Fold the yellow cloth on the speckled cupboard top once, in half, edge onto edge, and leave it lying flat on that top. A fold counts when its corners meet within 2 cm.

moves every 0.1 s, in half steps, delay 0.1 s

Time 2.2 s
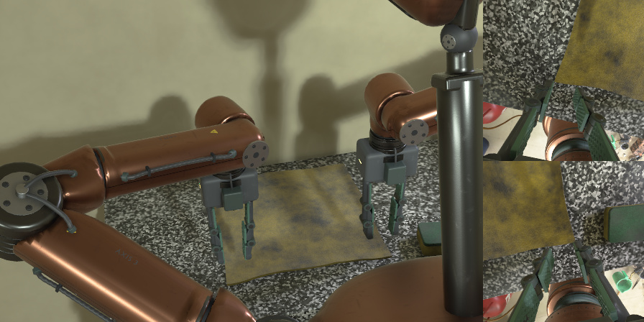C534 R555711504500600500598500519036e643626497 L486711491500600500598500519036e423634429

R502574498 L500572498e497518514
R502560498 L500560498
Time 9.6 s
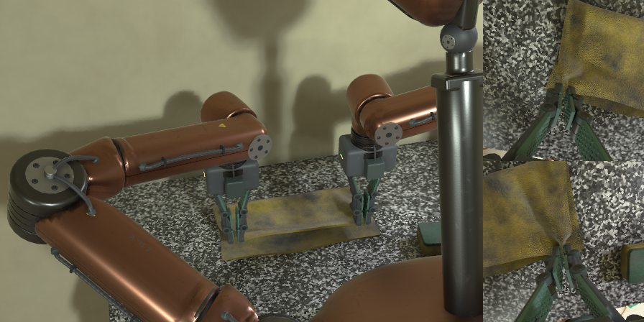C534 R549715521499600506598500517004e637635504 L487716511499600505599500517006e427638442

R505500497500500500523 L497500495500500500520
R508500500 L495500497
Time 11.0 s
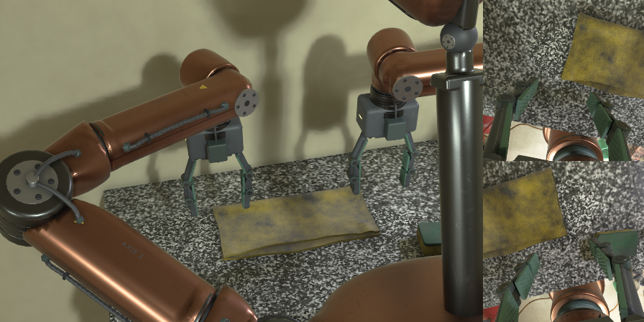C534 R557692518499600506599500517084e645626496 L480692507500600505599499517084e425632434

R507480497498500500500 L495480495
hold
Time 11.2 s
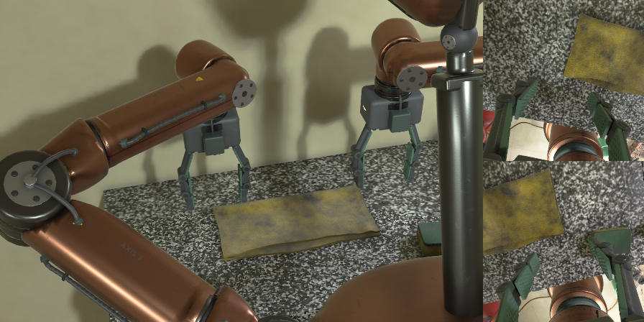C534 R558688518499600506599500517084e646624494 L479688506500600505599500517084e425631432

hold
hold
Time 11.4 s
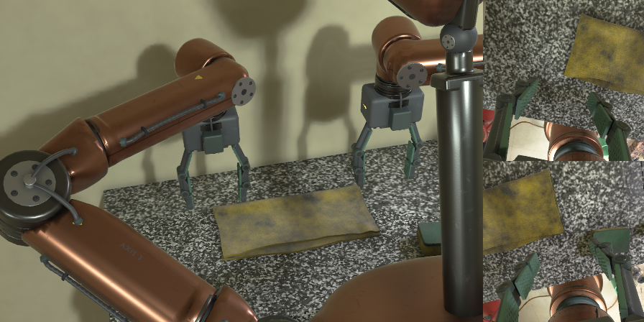C534 R558688518499600505599500517084e646624494 L479688506499600505599500517084e425631432

hold
hold
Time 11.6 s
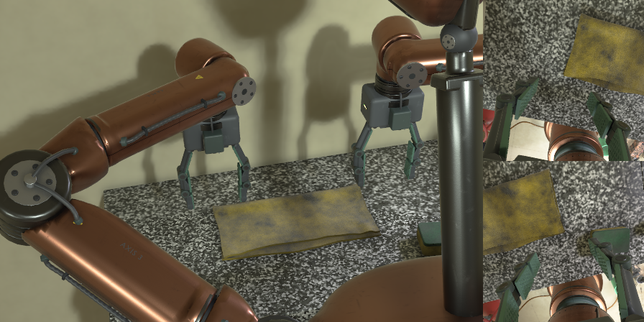C534 R558688518499600505599500517084e646624495 L479688506499600505599500517084e426631432

hold
hold
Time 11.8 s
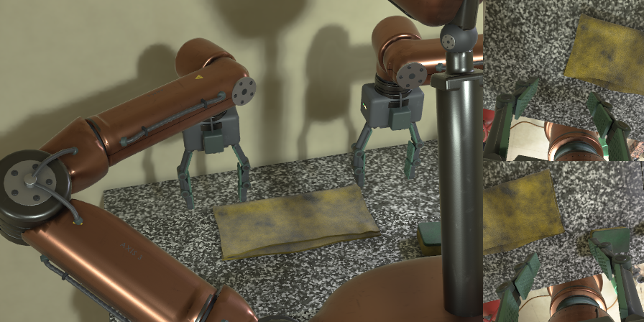C534 R558688518499600505599500517084e646624495 L479688506499600505599500517084e426631432

hold
hold
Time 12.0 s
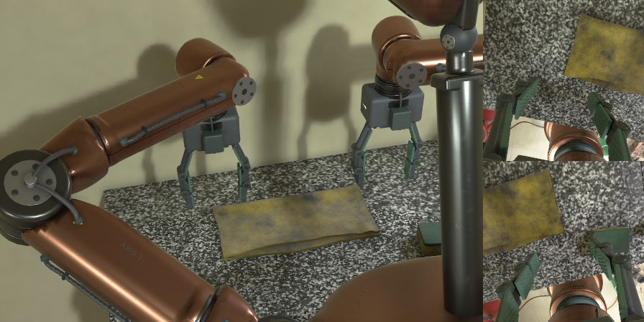C534 R558688518499600505599500517084e646624495 L479688506499600505599500517084e426631432

hold
hold
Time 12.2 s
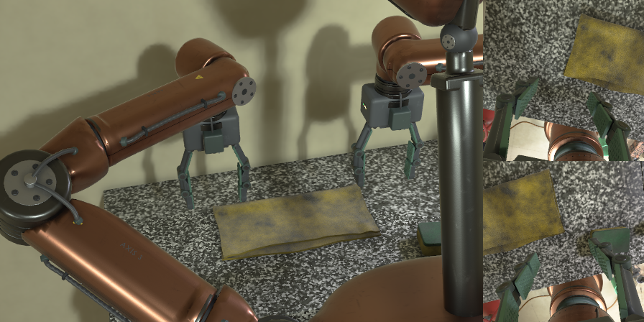C534 R558688518499600505599500517084e646624495 L479688506499600505599500517084e426631432

done
